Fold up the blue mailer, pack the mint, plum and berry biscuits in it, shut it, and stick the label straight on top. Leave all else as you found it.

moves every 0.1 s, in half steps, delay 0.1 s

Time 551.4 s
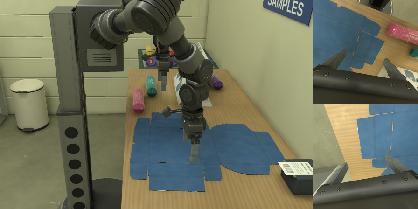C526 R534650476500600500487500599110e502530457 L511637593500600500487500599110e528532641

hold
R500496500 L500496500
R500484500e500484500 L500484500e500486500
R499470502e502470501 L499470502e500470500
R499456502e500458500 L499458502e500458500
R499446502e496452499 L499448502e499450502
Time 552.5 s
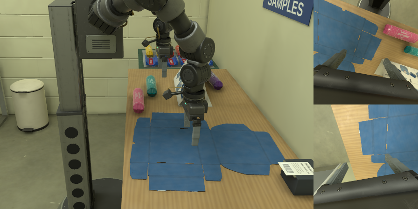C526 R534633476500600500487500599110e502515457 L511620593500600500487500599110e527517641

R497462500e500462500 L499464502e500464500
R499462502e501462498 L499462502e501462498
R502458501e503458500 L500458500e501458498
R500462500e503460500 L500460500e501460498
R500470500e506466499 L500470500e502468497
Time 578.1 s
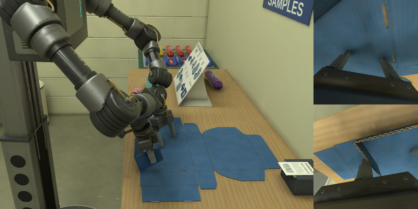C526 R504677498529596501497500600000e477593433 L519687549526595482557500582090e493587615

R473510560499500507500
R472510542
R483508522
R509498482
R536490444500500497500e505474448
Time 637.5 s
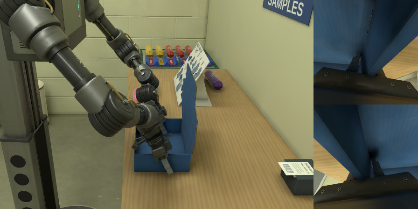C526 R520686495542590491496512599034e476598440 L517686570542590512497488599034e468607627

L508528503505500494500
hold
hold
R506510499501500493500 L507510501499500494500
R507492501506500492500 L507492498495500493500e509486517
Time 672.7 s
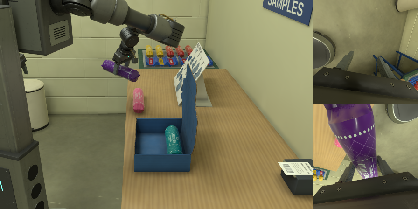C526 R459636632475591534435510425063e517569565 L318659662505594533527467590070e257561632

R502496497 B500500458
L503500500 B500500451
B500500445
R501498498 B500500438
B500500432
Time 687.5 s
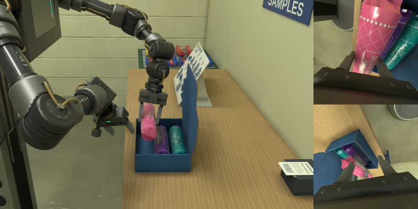C526 R475648500532583545406524523070e444585405 L497654531485595473598517504062e479565598

L498518503e499504494
L499538502
L497552500
L496554499
L496552499
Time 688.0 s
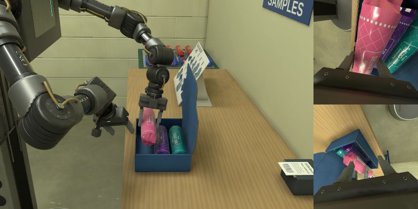C526 R475648500532583545406524523070e443585405 L497661531484595473598518504062e477568596

L494546501
L494540501
L494534501
L497528500
L497536500
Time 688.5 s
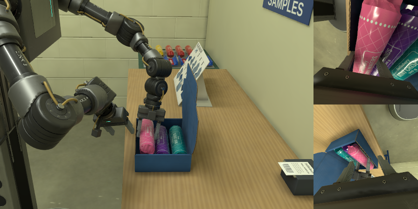C526 R474648500533583545406524523070e443585405 L496672531485595473599517504062e474575592

L502542501
L502532497
L502518501
L496512502
L495508503
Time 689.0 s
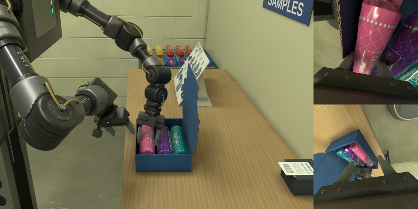C526 R475648500532583545406524523070e443585405 L496680531485595473598517504062e472579589

L496508502502500501510
L497506500502500501504
hold
hold
hold
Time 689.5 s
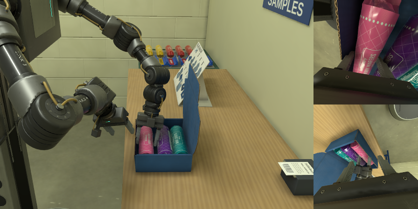C526 R474648500533583545406524523070e443585405 L495680531486595473599516505066e472580588

hold
hold
hold
R533490493506508499483 L501482508499498502500
R566480484510516500500e507480488 L509458517498496499500
R590472476513522500500e511472486 L523438536497488490500
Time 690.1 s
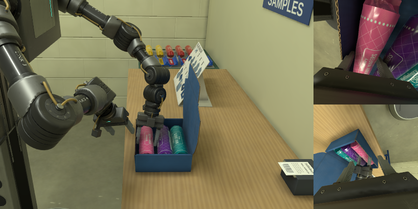C526 R477647500534582546406524525070e443585404 L495679531486595473599516505066e472579589

R595470473514524501500 L535438556495480481487
R597466474517524501500 L546448574494476475500e497472617
R596464471517522501500 L548460584494478475500
R594464467517520501500 L550462585494480475500
R592462463517520501500 L550460582493480477500
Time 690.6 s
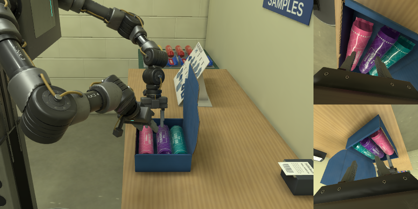C526 R502639493542576549413518547053e446578401 L505666547507595469598500521053e473572616

R588458460520518500500 L545454579490478480500
R585454457520514500500 L539446577486476482500
R583456459519512502500 L536436574482476484500
R582464468519512502500e519480505 L532430569480476487500e457470583
R565490492516510502500 L529424563476476491500
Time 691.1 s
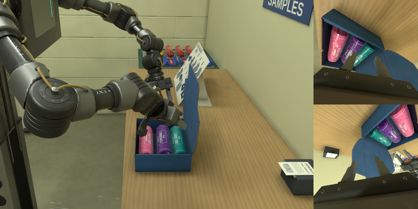C526 R525628482549568555421507561053e448573400 L516652567530588464590486541053e463567641

R549514513513508500500 L529420561475476493500
R525518517507504501500 L527422557474478495500
L526426551472478493500
R500498500 L527440537472480493500
L529456525473480492500
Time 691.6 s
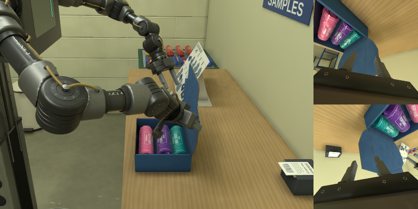C526 R536629483551563558425500566053e452574404 L524632583545576453578492562053e451560659

L532484502478482493500
L530510488484488495500
L521514486491494495500
hold
hold
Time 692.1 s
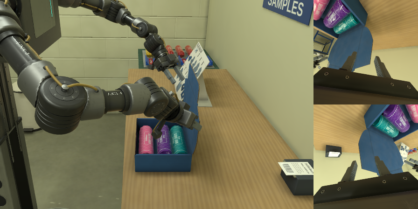C526 R536629483551563558425500566053e452575404 L531628584555565448569500572053e447564660

hold
hold
hold
L500502497
hold
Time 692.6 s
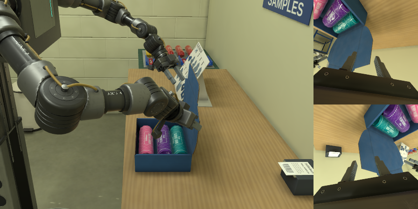C526 R536629483551563558425500566053e452575404 L531628584556565448569500573053e447564660

hold
hold
R508508509502502501500 L509508492497498500500
R516518518502504501500 L521518483e519510479
R521526525502504501500 L529524477497498500500e525514471
